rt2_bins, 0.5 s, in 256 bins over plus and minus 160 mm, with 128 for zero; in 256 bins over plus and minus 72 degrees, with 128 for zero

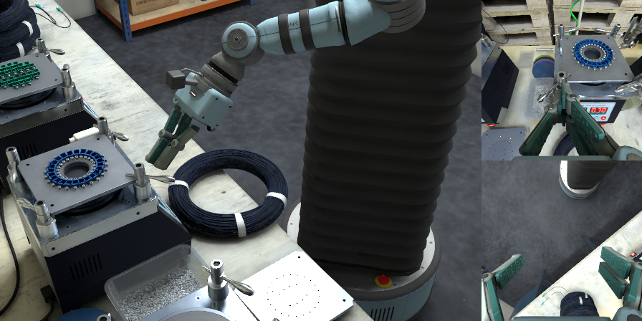R 552 -212 377, 0 0 -100, 0 100 0, 120. L 377 635 240, 51 49 -71, 70 -72 0, 0. Camera 87 1354 852, 17 -76 -63, -98 -20 -1

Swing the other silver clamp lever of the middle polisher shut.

0 128 127 128 128 128 128 0 192 116 134 128 128 128 255
